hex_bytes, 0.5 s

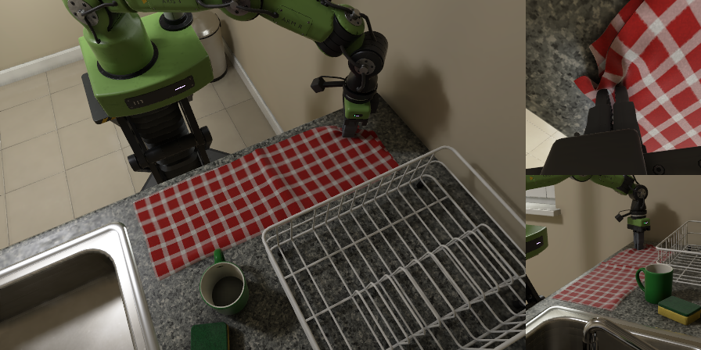R 178 668 504, 0 100 -4, -8 -4 -100, 7. Camera 1598, -4 87 50, 100 5 0

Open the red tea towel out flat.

7FE86373AA2189D800F32
